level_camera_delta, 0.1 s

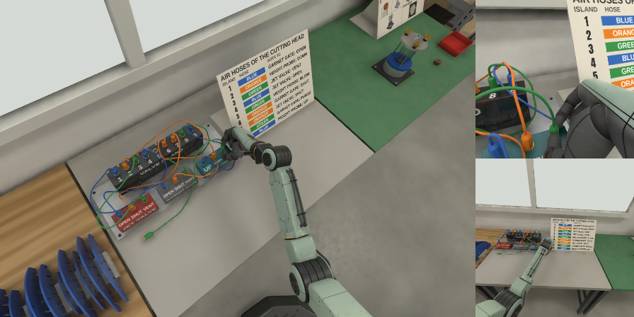R 13 897 513, -58 81 -1, -6 -3 100, 1, tips 22 41 129, 25 68 131, 8 54 76, -13 51 68. Base. Camera 948, 7 88 47, 100 -7 0

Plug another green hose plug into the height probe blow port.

R500497500500500500499t502517492i503485491m500500500r500500500 B500500500
